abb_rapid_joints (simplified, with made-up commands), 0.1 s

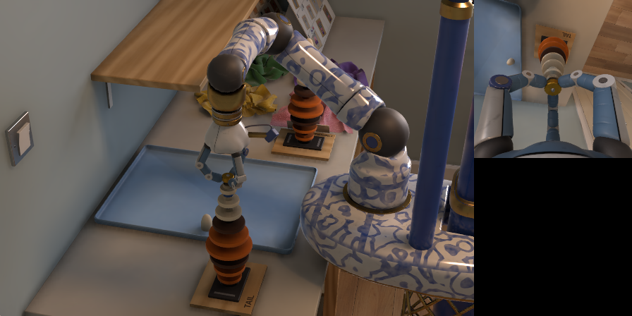R joints 20 60 108 109 -56 96 20, 342 257 295, 0 0 -100, 25 97 0, 21, tips 0 -19 132, 16 8 132, -16 9 132. Torso joints 520. Base. Camera -99 1492 1184, 27 -80 -54, -95 -32 -1
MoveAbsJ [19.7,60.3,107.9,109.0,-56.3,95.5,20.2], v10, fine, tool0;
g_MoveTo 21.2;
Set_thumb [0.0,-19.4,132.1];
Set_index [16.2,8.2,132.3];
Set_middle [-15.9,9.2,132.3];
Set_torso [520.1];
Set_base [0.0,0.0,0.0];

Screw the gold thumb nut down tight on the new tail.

MoveAbsJ [21.4,55.4,105.0,108.8,-52.8,91.4,37.0], v200, fine, tool0;
g_MoveTo 6.3;
Set_thumb [0.0,-16.9,130.5];
Set_index [12.0,7.2,129.8];
Set_middle [-11.6,6.7,129.6];
Set_base [0.2,0.0,0.0];
